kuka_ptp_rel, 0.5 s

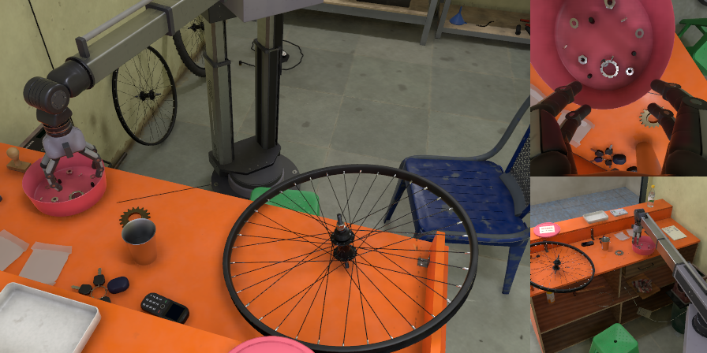R joints 57 246 283 0 -90 -147, 598 -847 103, 0 0 -100, -1 100 0, 89, tips 19 -55 147, 18 50 147, -18 50 147, -18 -49 147. Torso joints 898. Camera 1584 -861 957, -62 36 -70, 49 87 1

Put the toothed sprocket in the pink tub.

PTP_REL {A1 -2.70, A2 -2.0, A3 -2.4, A4 0.01, A5 -0.01, A6 2.70}
GRIP(58.4)
SET_thumb({thumb_x 0.0, thumb_y 14.3, thumb_z -7.7})
SET_index({index_x 0.0, index_y -11.6, index_z -13.7})
SET_middle({middle_x 0.0, middle_y -11.1, middle_z -13.0})
SET_ring({ring_x 0.0, ring_y 10.5, ring_z -13.6})
